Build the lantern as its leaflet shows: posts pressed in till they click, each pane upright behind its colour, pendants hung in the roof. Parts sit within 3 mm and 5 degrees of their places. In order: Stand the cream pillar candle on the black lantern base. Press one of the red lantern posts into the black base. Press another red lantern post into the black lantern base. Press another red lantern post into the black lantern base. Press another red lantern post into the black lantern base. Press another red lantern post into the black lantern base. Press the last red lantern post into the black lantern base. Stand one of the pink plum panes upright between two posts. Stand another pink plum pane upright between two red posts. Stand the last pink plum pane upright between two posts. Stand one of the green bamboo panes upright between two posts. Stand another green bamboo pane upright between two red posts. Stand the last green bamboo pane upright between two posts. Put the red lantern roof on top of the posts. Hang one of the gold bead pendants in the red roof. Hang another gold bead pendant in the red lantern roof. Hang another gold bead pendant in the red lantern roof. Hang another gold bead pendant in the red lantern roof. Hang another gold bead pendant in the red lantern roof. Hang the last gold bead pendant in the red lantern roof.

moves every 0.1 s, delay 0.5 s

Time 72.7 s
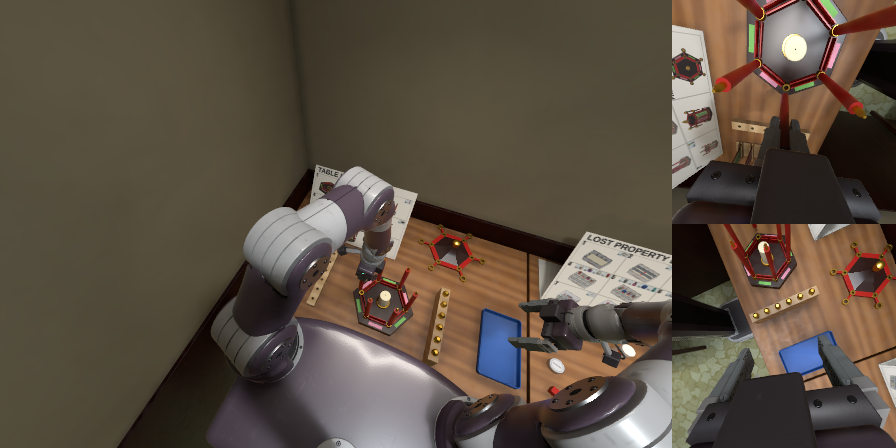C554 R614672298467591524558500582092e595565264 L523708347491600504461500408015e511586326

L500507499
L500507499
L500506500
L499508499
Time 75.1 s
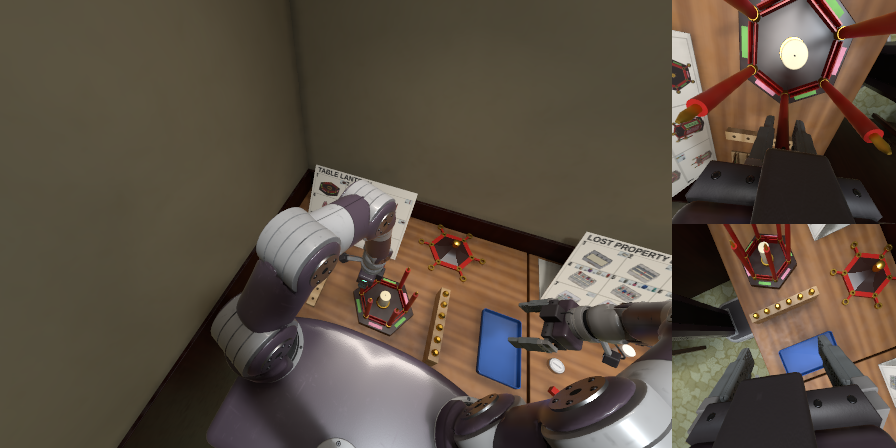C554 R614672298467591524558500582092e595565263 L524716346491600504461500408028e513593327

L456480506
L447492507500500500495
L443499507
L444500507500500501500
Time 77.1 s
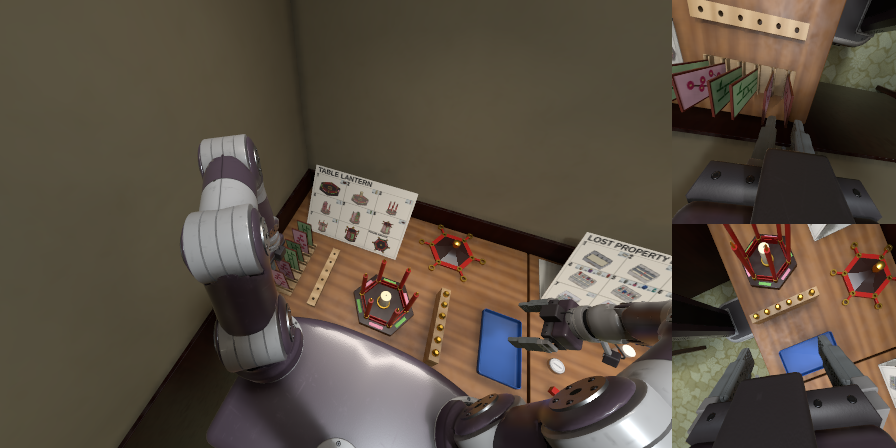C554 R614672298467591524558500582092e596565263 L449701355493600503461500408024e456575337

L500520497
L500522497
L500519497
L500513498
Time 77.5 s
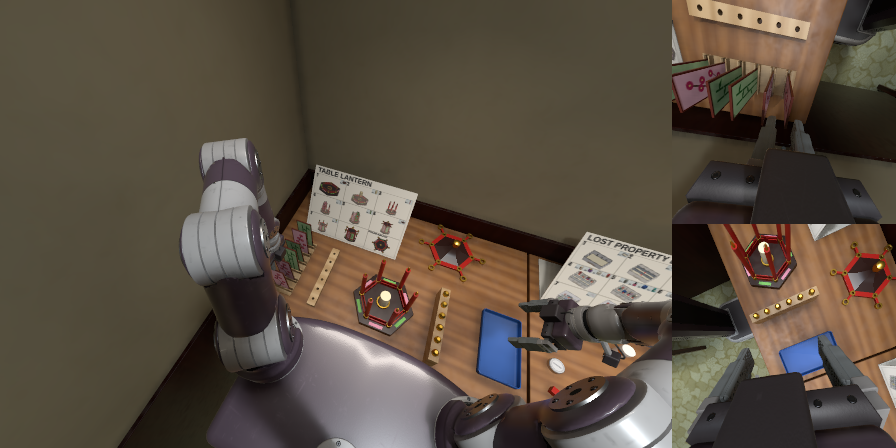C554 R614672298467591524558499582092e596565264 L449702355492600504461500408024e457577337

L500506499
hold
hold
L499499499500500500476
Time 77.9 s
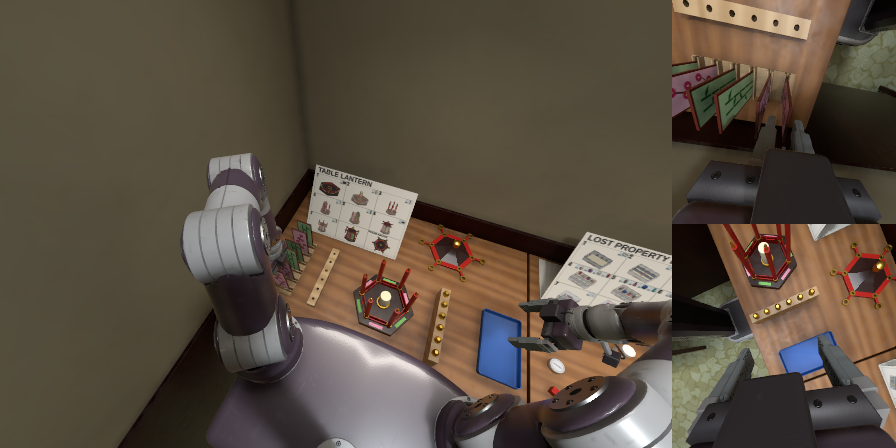C554 R614672298467591524558500582092e596565263 L449710354492600503461500408024e456584336

L499500499
hold
hold
hold
hold
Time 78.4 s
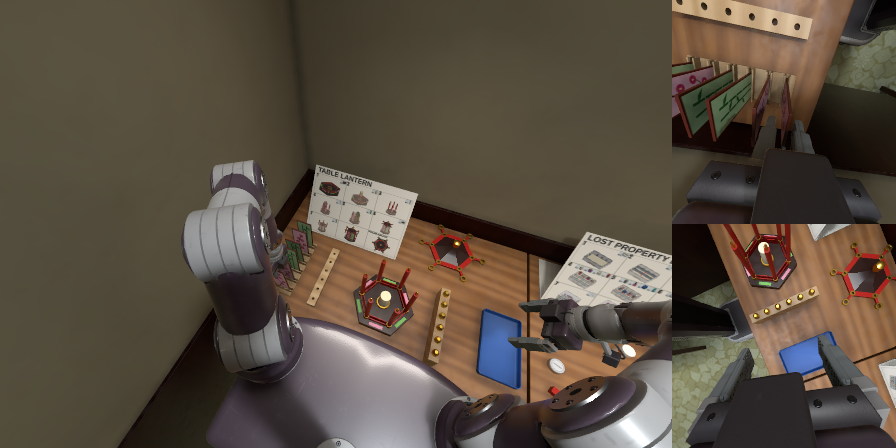C554 R614672298467591524558499582092e596565263 L449713354492600504461500408024e457588336

hold
hold
L500500499
hold
L500500498
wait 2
L500491498
L500481498
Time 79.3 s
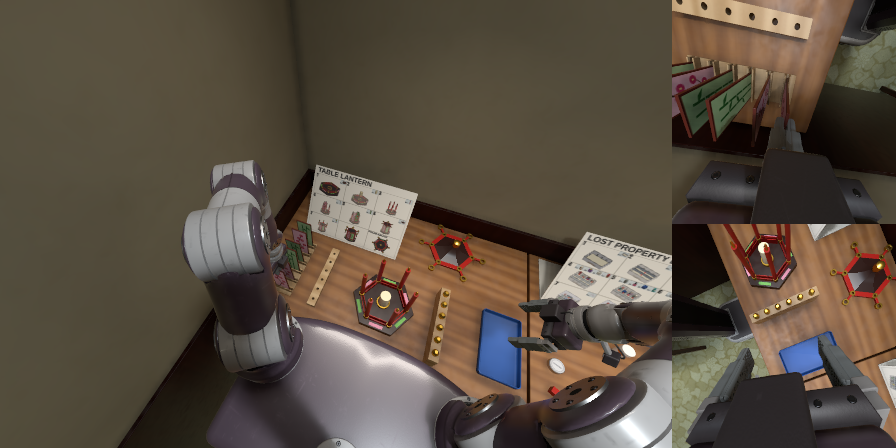C554 R614672298467591524558500582092e596565263 L449713355492600503461500408003e457588336

L503473498
L509470496
L524470490
L539475484
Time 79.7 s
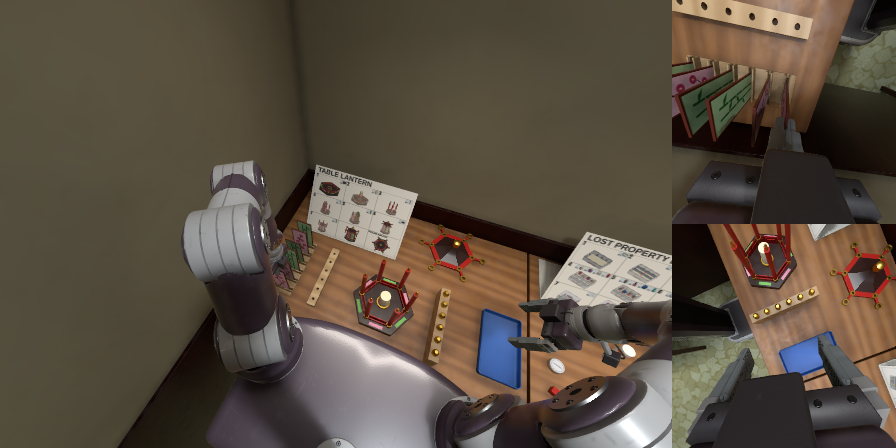C554 R614672298467591524558500582092e596565263 L449712354492600504461500408003e457587336

L548481485500501500500
L553487489500503499500
L554492500499507499500e536492499
L553494511499511499500
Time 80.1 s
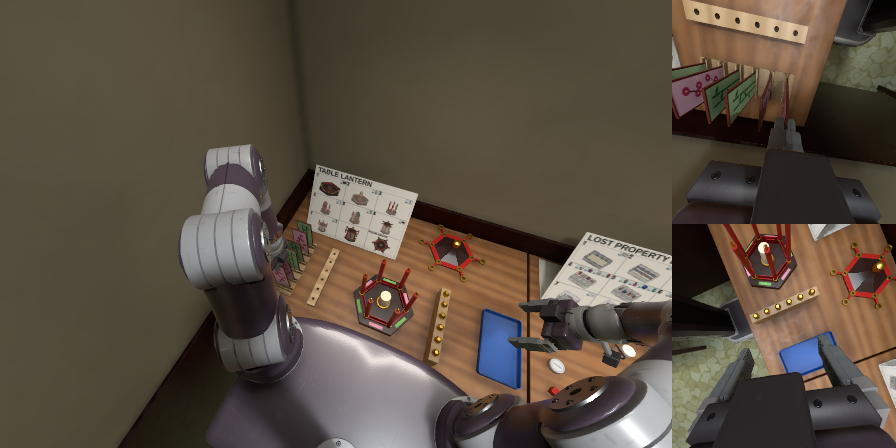C554 R614672298467591524558499582092e596565263 L454700352492600504461500408003e461575333

L552498516500513498500
L552501517500514498500
L552501517500514499500
L554499518500514499500
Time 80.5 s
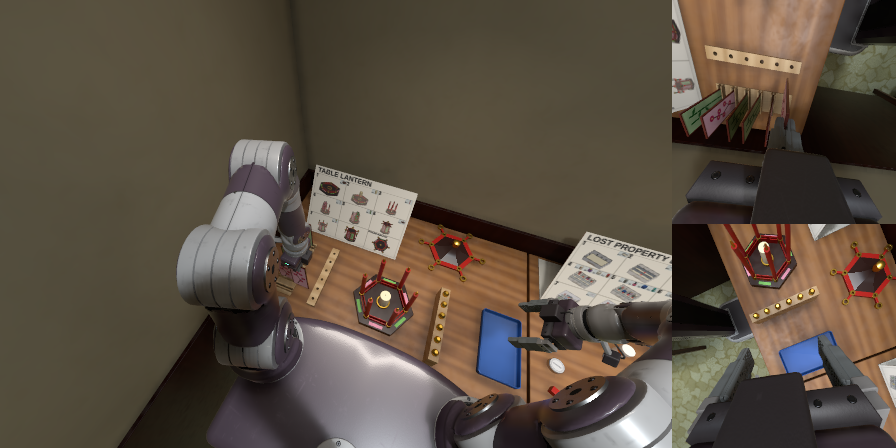C554 R614672298467591524558499582092e596565264 L472694349491599504458500409003e473570328

L553498517500514499500
L552499517500513498500
L552500519501513498500
L552500520501514499500
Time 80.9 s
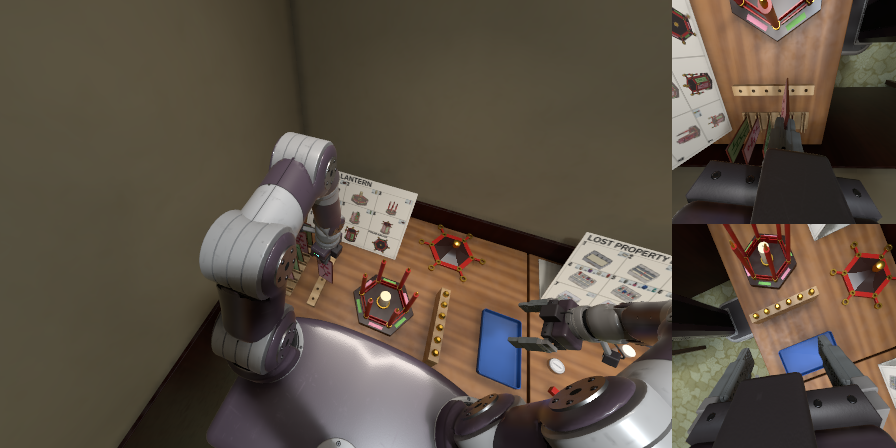C554 R614672298467591524558499582092e596565263 L494693355492600505442499419003e488570330

L552499518500514499500
L552498516500514499500
L552499511501514499500
L551500505501514499500
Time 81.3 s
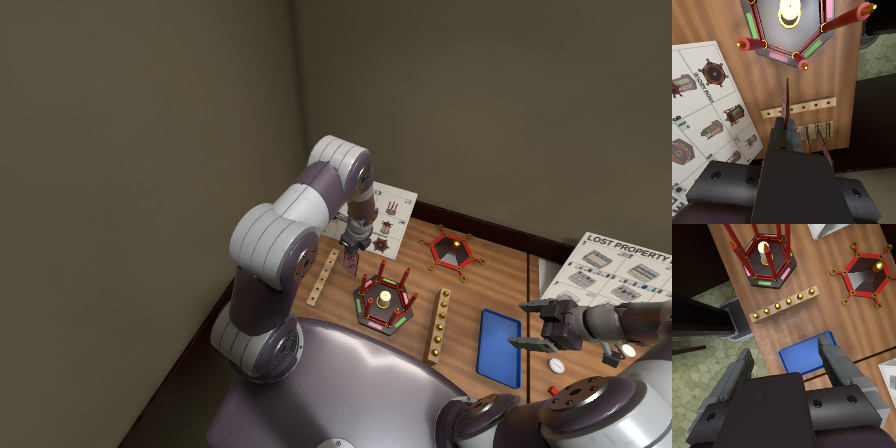C554 R614672298467591524558499582092e595565263 L516693363493600506427499432003e501573332

L551499496500514499500
L551498487500514498500
L549498477500513498500
L544500470500513499500
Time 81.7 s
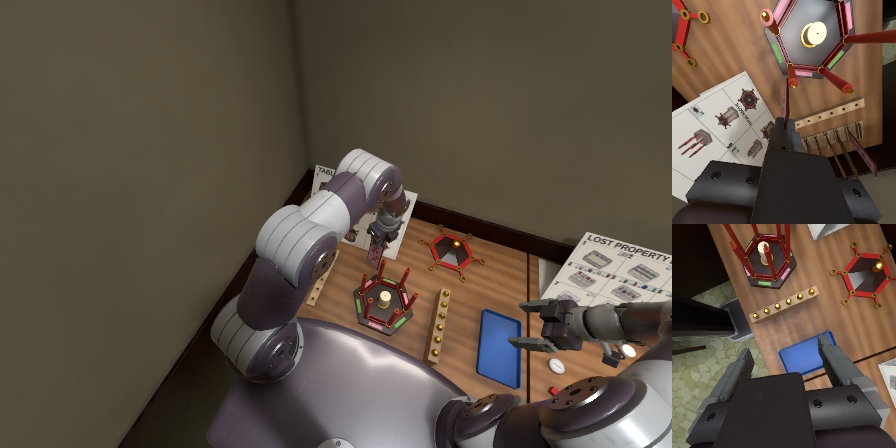C554 R614672298467591524558499582092e595565263 L539693370494600507415499448003e512581332

L534503463500514499500
L523506459500513499500
L508510464500509499500
L496512472500505499500
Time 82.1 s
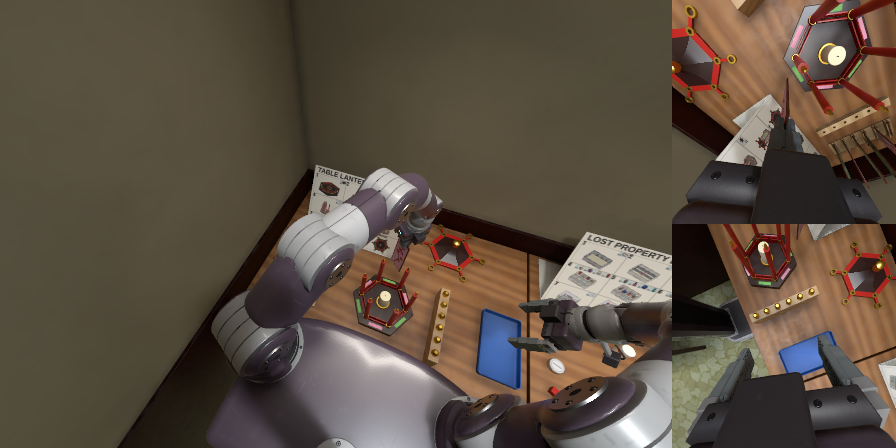C554 R614672298467591524558499582092e595565263 L560693368496600508406499466003e522588329

L487513477
L485513479
L486511483
L489507488
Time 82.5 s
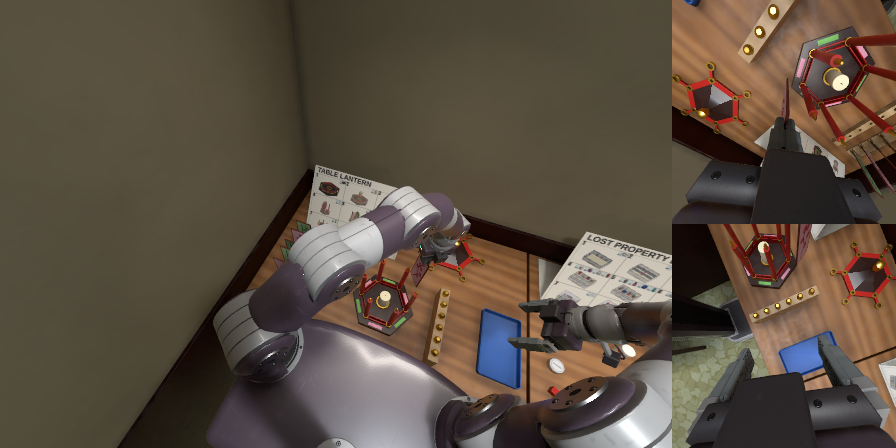C554 R614672298467591524558500582092e595565263 L573695352498600509401500484003e530591320

L494503494
hold
hold
hold
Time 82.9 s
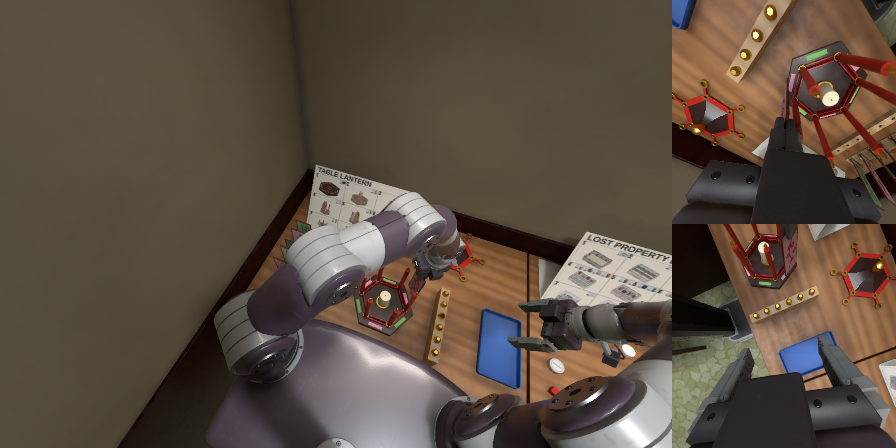C554 R614672298467591524558500582092e595565263 L569701343499600509401501487003e531590316

hold
hold
L498498499
hold
hold
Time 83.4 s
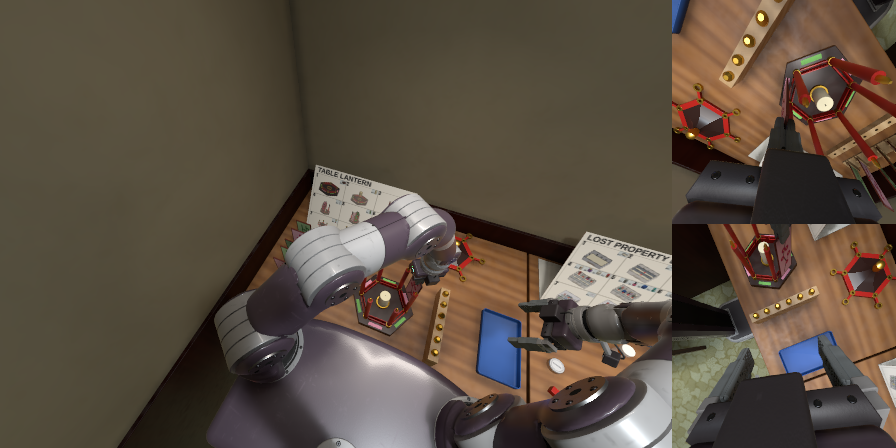C554 R614672298467591524558500582092e595565263 L567702341499600509401500487003e531589315

hold
L494500499500500500509
L489500497
L488500497
L489501497
L492503498
L496504500
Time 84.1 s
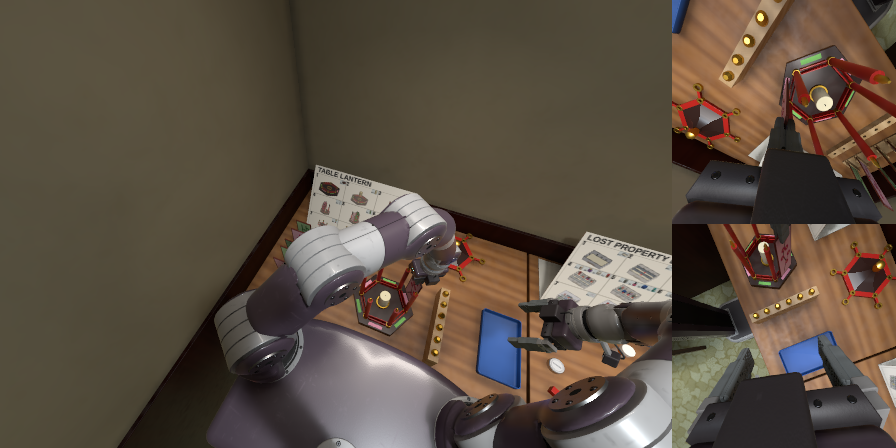C554 R614672298467591524558500582092e595565263 L567702341499600509401500487003e531589315

L498505501
L499506500
L499507499
L499508499
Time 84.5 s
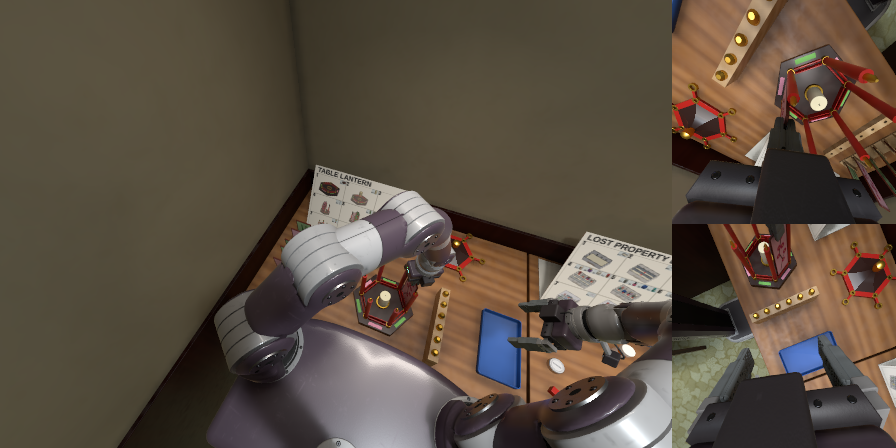C554 R614672298467591524558500582092e595565263 L563703340499600509401500487004e530588315

L499508499
L499506499
hold
L498501499
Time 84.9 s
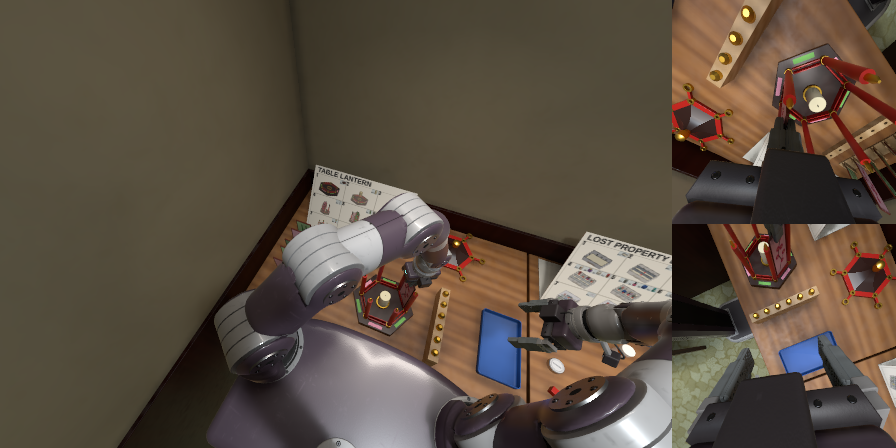C554 R614672298467591524558500582092e595565263 L562705340499600509401500487004e530590316

hold
hold
L498501499500500500515
L498501499500500500506
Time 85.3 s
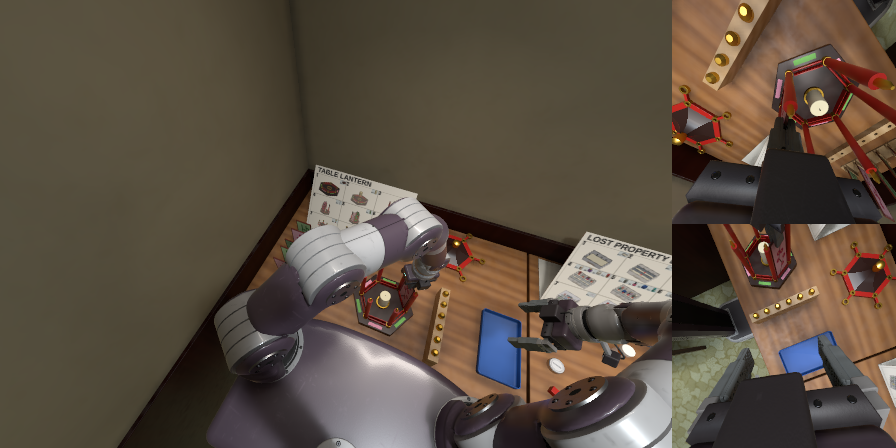C554 R614672298467591524558499582092e595565264 L562709340499600509401500487004e531593316

hold
hold
hold
hold
hold
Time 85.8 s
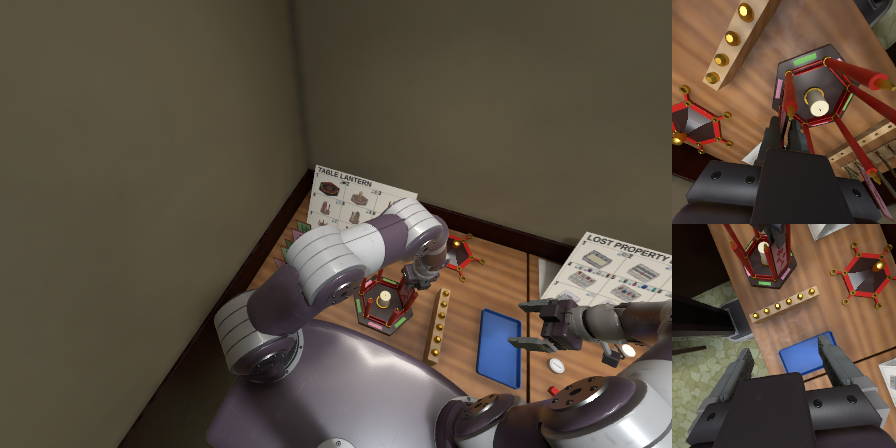C554 R614672298467591524558500582092e595565264 L562709340499600509401500487019e531593316

L498498500
L498496500
hold
L499497500
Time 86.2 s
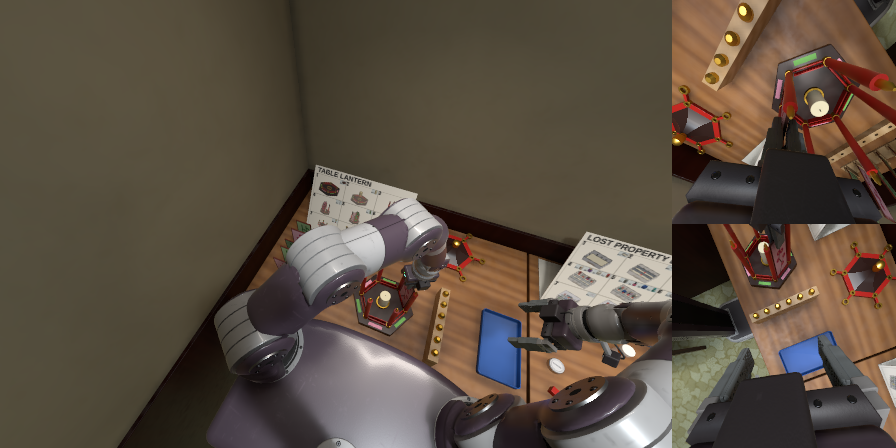C554 R614672298467591524558500582092e595565263 L562709340499600509401500487009e531593316

hold
L500497499
L499497499
L499496498
L499492499
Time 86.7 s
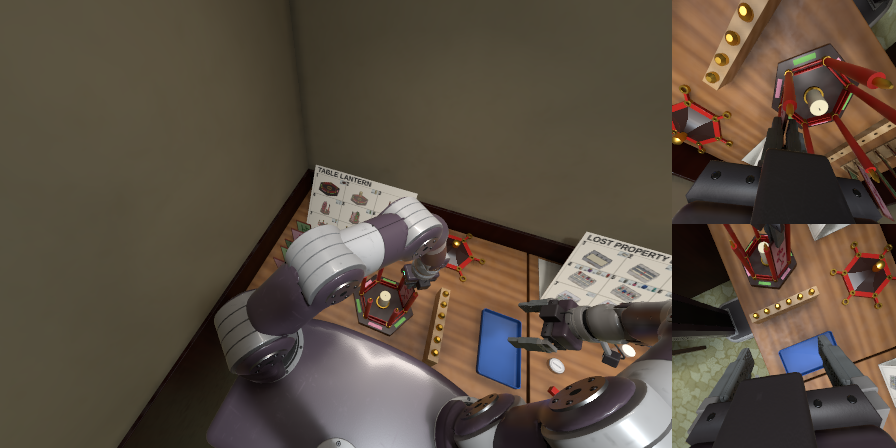C554 R614672298467591524558500582092e595565263 L562708340499600509401500487009e530592316

L498486499
L497477500500499500500
L494471501500496500500
L480473503500491500500
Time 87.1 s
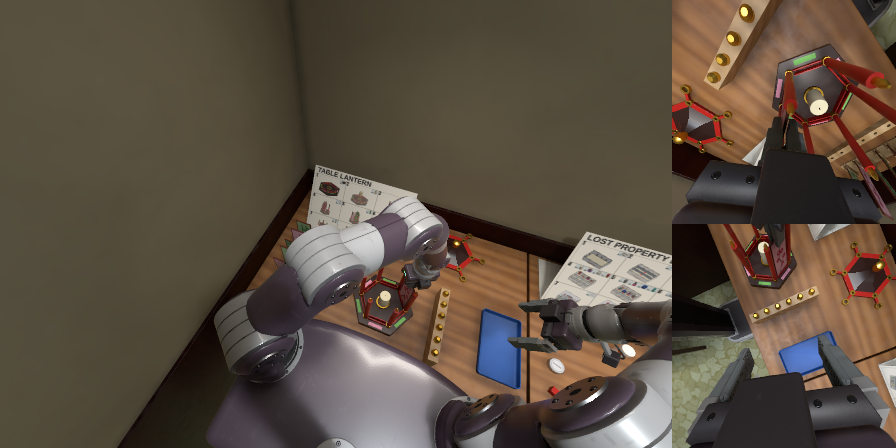C554 R614672298467591524558500582092e595565263 L562707340499600509401500487009e530591316

L463479506500487500503
L450488509499485501500
L444495511499486501504
L444499511500486501500
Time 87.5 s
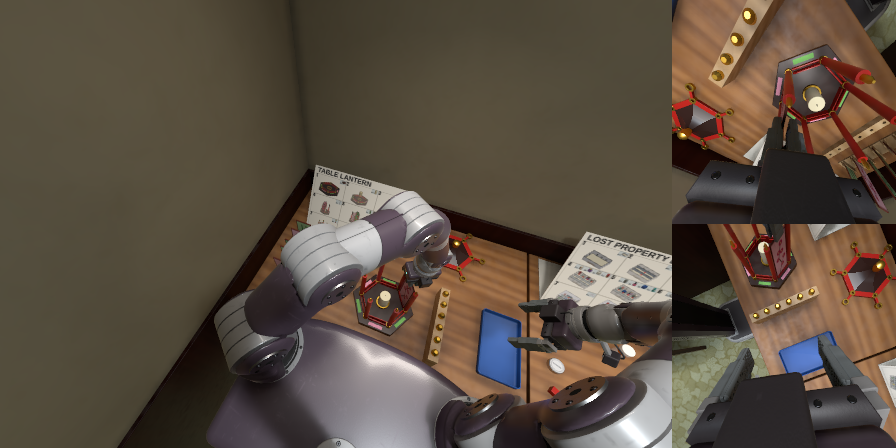C554 R614672298467591524558500582092e595565263 L562700340499600509401501486009e528584315

L446500511500486501500
L446501512500486501500
L444502513500486500503
L443502513500486500500
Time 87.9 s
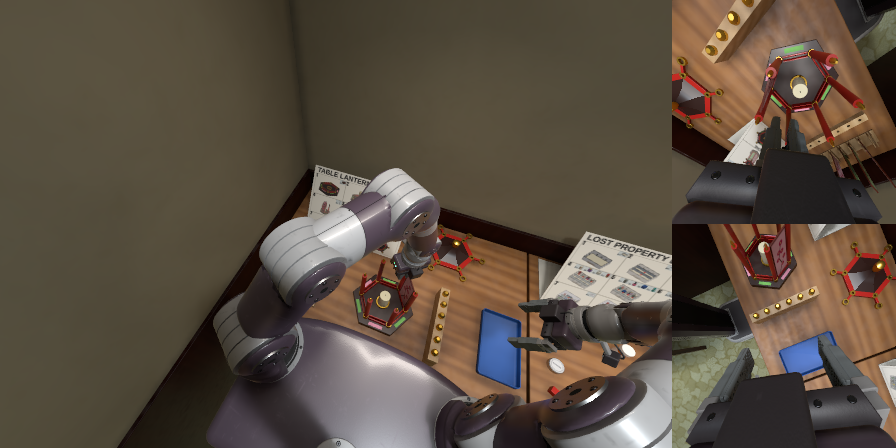C554 R614672298467591524558500582092e595565264 L546693343498600508405501467013e518574319

L443501513501486501500
L443499513501486501500
L443498512500486501503
L445498512500486501500
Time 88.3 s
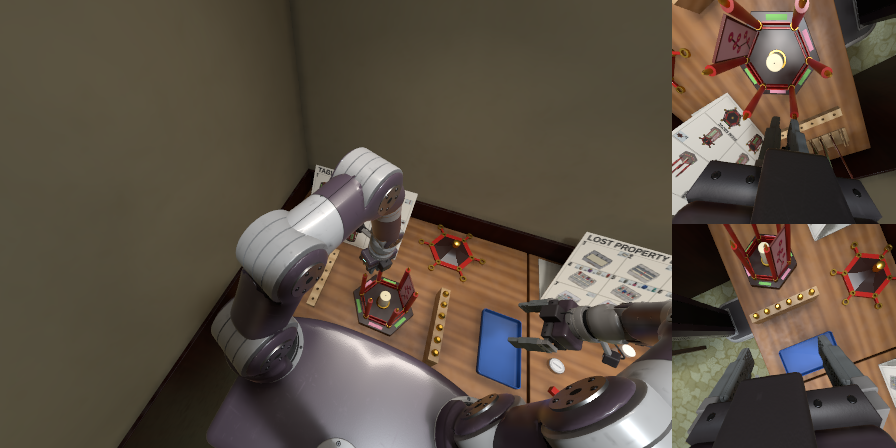C554 R614672298467591524558500582092e595565263 L523693348496600507414500449016e506571325

L445499511500486501500
L446499512500486501500
L446499513500486501504
L445500513501486502500
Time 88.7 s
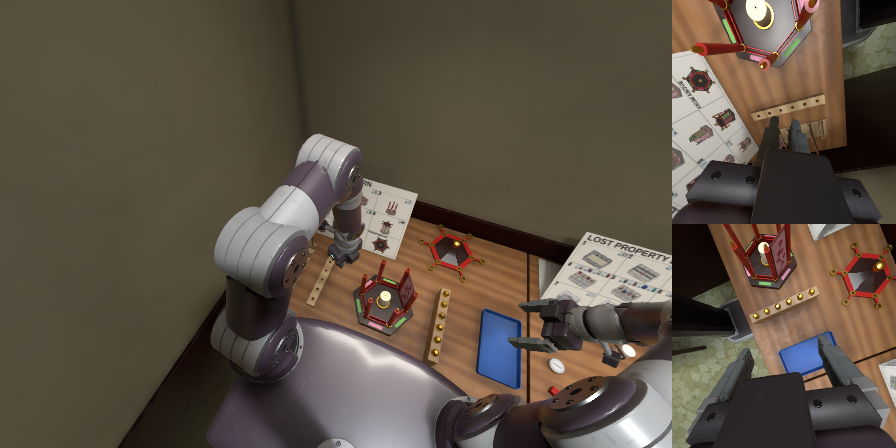C554 R614672298467591524558500582092e596565263 L503694353495600507424501434016e495570330

Re500499500 L446502512501486502500e464507503
L454510511500488501500
L462518509500490501500
L477518507
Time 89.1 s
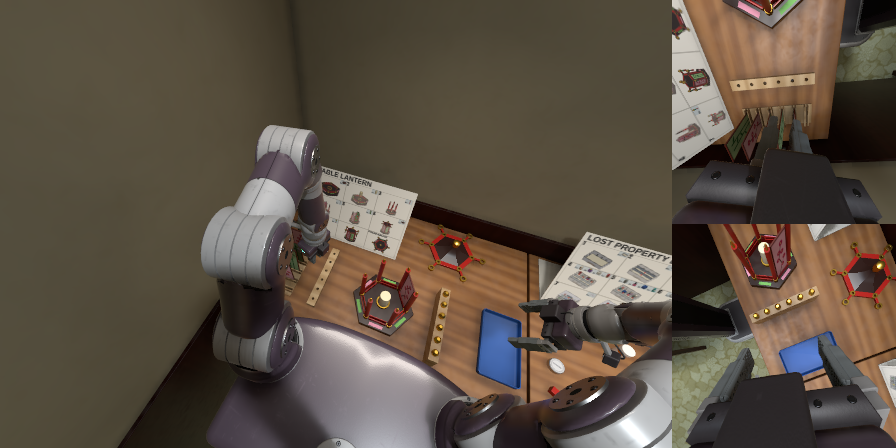C554 R614672298467591524558500582092e596565263 L478693359494600505441500419023e475569337

L490515503
L497508500
hold
L500499499
